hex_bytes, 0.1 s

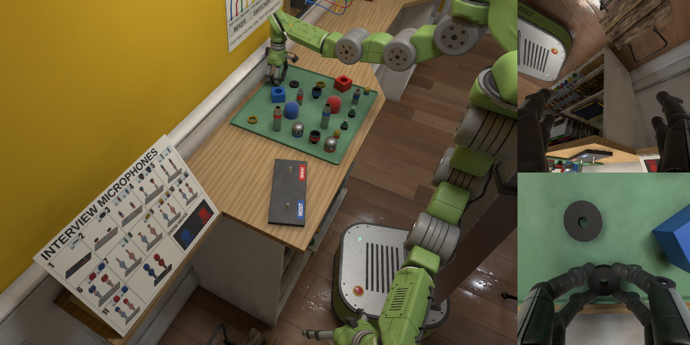R 79 925 1311, 0 100 0, -49 0 -87, 18, tips 19 -17 146, 18 17 145, -18 18 146, -18 -16 145. L 193 933 296, -18 87 47, -94 0 -35, 126, tips 18 74 147, 18 -74 147, -18 -74 147, -18 74 147. Base. Camera 946, 0 76 65, 100 0 0

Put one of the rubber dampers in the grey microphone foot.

8018087E4800800800F91800800800800800800800800800800800800800800800800800800000800800800800800800800800800800800800800800800
